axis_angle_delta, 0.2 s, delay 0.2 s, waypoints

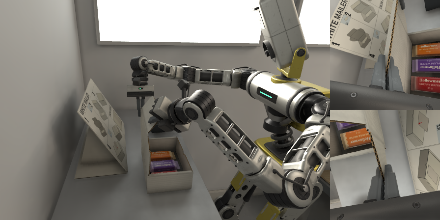R 580 -153 172, 2 31 -95, 100 -4 1, 2. L 567 85 251, 38 -76 -52, -78 3 -62, 2. Base. Camera 677 694 551, -21 -90 -39, -98 22 3

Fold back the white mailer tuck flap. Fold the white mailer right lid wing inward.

right position: -0.1 -0.1 0.0; rotation: 0.06 0.90 -0.43 0.8; gripper: 0.0
left position: -0.6 -0.1 -1.0; rotation: -0.04 -1.00 -0.01 17.7; gripper: 0.0
base: 0.0 0.0 0.0
